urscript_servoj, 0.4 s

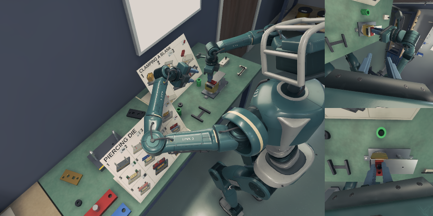R joints 96 20 -97 87 -83 86 -142, 484 -52 931, -1 -1 -100, 47 -88 0, 18. L joints 92 63 -75 109 -46 65 -136, 421 128 1107, 1 -82 -57, 0 -57 82, 41. Torso joints 357. Base. Camera -170 618 1814, 57 -28 -77, -56 -82 -12
servoj([1.6831, 0.3486, -1.7014, 1.5133, -1.4535, 1.4945, -2.4824]) # right
rq_move(214) # right
servoj([1.6064, 1.0965, -1.3066, 1.8985, -0.7982, 1.1285, -2.3754]) # left
rq_move(161) # left
set_torso([0.357])
set_base([0.000, 0.000, 0.0000])

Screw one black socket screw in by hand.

servoj([1.6722, 0.3498, -1.6861, 1.5154, -1.4694, 1.5059, -2.8425]) # right
rq_move(228) # right
